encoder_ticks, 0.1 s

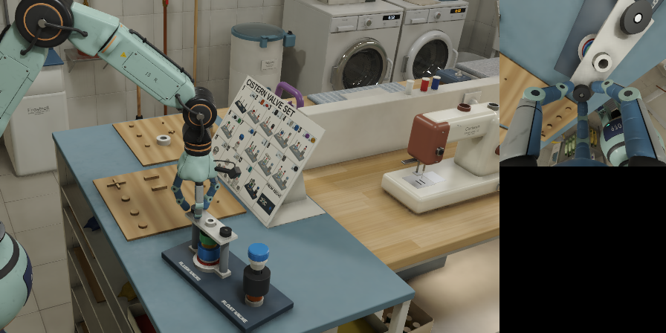R joints 14 21 103 2 51 147, 462 -116 146, 0 0 -100, -95 -30 0, 32, tips 0 -24 147, 21 12 146, -21 12 147. Torso joints 300. Base. Camera 73 -1218 902, 37 79 -48, 92 -39 6
2208,2283,3215,2070,2628,3722,32,0,-24,147,21,12,146,-21,12,147,300,0,0,2048

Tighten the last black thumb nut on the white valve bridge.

2207,2284,3213,2069,2629,3488,32,0,-24,147,20,12,146,-21,12,147,300,0,0,2048
